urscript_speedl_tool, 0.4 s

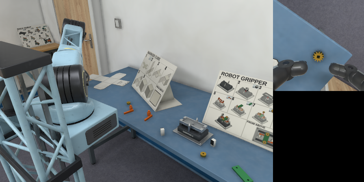R -490 666 1554, 1 100 0, -96 1 27, 38, tips 0 -32 158, 30 123 159, 0 30 160, -30 123 159. Base. Camera 717, -3 44 90, 100 6 0

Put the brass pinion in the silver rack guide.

speedl(in_tool([-0.009, 0.002, 0.083, -0.01, 0.00, -0.36]), a=5)
rq_move(191)
set_thumb([0.000, 0.000, 0.000])
set_index([0.000, 0.000, 0.000])
set_middle([0.000, 0.000, 0.000])
set_ring([0.000, 0.000, 0.000])
set_base([0.000, 0.000, 0.000])
